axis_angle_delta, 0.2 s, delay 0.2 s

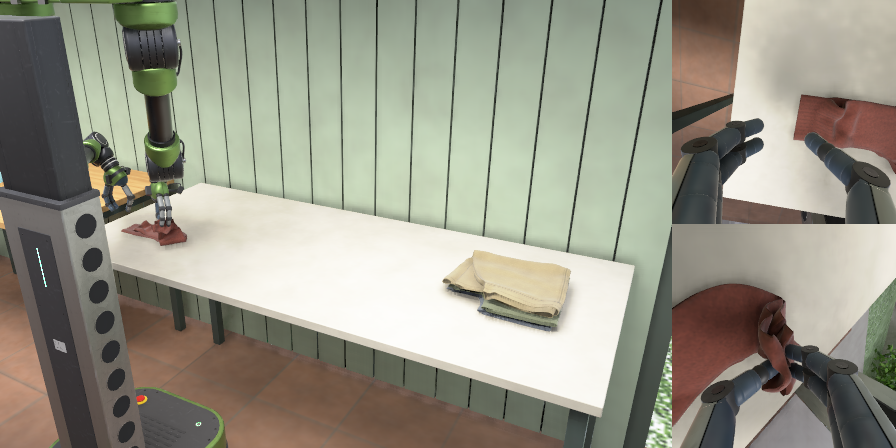R 353 105 73, -40 -43 -81, -32 -76 57, 2, tips 0 -10 143, 12 9 147, -12 10 147. L 380 339 81, 0 0 -100, 14 -99 0, 44, tips 0 31 145, 12 -30 147, -12 -29 147. Base. Camera -1003 -1319 856, 80 45 -39, 48 -88 -2

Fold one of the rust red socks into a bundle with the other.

right position: 0.4 0.3 -0.4; rotation: -0.73 0.31 -0.61 0.8; gripper: 0.0; thumb: 0.0 2.2 -1.2; index: 0.0 -2.2 -1.1; middle: 0.0 -2.2 -1.1
left position: 0.1 0.0 0.0; rotation: 0.31 0.25 -0.92 0.1; gripper: 4.4; thumb: 0.0 0.0 0.0; index: 0.0 0.0 0.0; middle: 0.0 -0.1 0.1
base: 0.0 0.0 0.0
